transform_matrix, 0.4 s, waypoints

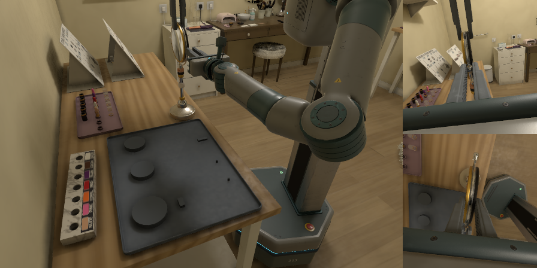R 536 -105 388, 0 0 -100, -95 -31 0, 20. L 496 6 323, 31 -95 0, -95 -31 0, 12. Base. Camera 561 920 614, -9 -81 -58, -99 11 0
right matrix: 0.311 -0.950 0.002 0.536 -0.950 -0.311 -0.002 -0.105 0.002 -0.002 -1.000 0.388; gripper: 0.020
left matrix: -0.001 -0.950 0.311 0.496 -0.002 -0.311 -0.950 0.006 1.000 -0.001 -0.001 0.323; gripper: 0.012
base: 0.000 0.000 0.000

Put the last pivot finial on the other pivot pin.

right matrix: 0.310 -0.951 0.003 0.536 -0.951 -0.310 -0.002 -0.105 0.003 -0.002 -1.000 0.388; gripper: 0.000
left matrix: 0.000 -0.950 0.311 0.499 -0.001 -0.311 -0.950 0.004 1.000 -0.001 -0.001 0.325; gripper: 0.000
